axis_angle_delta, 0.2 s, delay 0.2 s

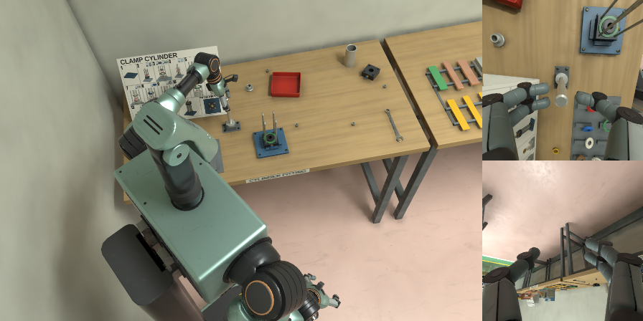R 284 -207 946, 51 12 -85, -23 97 0, 70, tips 0 -44 145, 12 43 147, -12 43 147. L 507 558 1015, 17 -10 -98, -51 -86 0, 34, tips 0 26 130, 12 -25 130, -12 -25 131. Base. Camera -69 -425 2317, 28 47 -84, 77 -63 -9

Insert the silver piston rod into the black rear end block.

right position: 0.0 0.0 0.0; rotation: 0.99 0.10 -0.09 0.1; gripper: 7.0; thumb: 0.0 0.1 0.0; index: 0.0 0.0 0.0; middle: 0.0 0.0 0.0
left position: 0.1 -0.1 0.1; gripper: 2.7; thumb: 0.0 -0.7 0.0; index: 0.0 0.5 0.0; middle: 0.0 0.5 0.0
base: 0.0 0.0 0.0
